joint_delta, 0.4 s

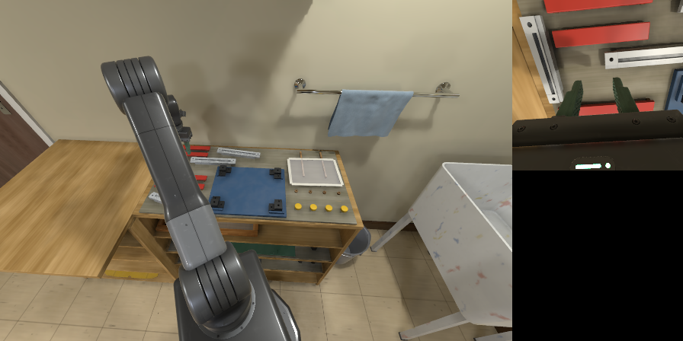R joints -8 57 60 0 63 -147, 695 18 872, 0 0 -100, -42 -91 1, 42. Torso joints 443. Base. Camera -92 -29 1486, 65 -26 -72, -37 -93 0

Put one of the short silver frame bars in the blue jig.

R452593331502574547500 B500500500
